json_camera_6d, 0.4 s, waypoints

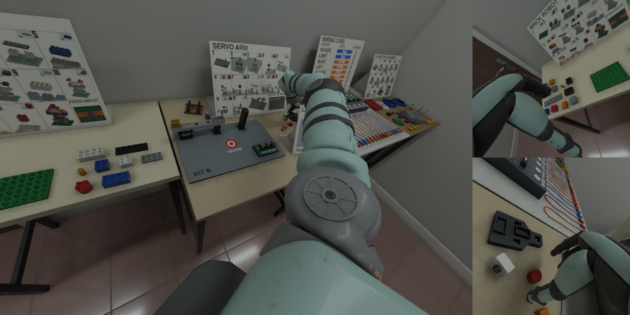R 287 -191 791, -14 63 76, 99 12 8, 42, tips 12 3 105, 13 79 106, 5 37 62. L -469 65 40, -18 63 75, 73 60 -32, 81, tips 13 10 103, 18 -89 104, 3 -90 105. Base. Head -49 41. Camera 1261, 19 -63 -75
{"right": {"position": [0.287, -0.191, 0.791], "rotation": [0.038, -0.763, 0.645, 0.989, 0.121, 0.085], "gripper": 0.042, "thumb": [0.012, 0.003, 0.105], "index": [0.013, 0.079, 0.106], "middle": [0.005, 0.037, 0.062]}, "left": {"position": [-0.469, 0.065, 0.040], "rotation": [0.654, -0.493, 0.573, 0.733, 0.599, -0.321], "gripper": 0.081, "thumb": [0.013, 0.010, 0.103], "index": [0.018, -0.089, 0.104], "middle": [0.003, -0.090, 0.105]}, "base": [0.000, 0.000, 0.000], "head": [-0.857, 0.710]}

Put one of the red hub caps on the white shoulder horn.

{"right": {"position": [0.284, -0.186, 0.797], "rotation": [0.036, -0.760, 0.649, 0.989, 0.121, 0.087], "gripper": 0.027, "thumb": [0.012, 0.011, 0.105], "index": [0.013, 0.065, 0.106], "middle": [0.005, 0.036, 0.063]}, "left": {"position": [-0.470, 0.066, 0.040], "rotation": [0.655, -0.493, 0.572, 0.733, 0.600, -0.321], "gripper": 0.081, "thumb": [0.013, 0.010, 0.103], "index": [0.018, -0.089, 0.104], "middle": [0.003, -0.090, 0.105]}, "base": [0.000, 0.001, 0.000], "head": [-0.857, 0.710]}
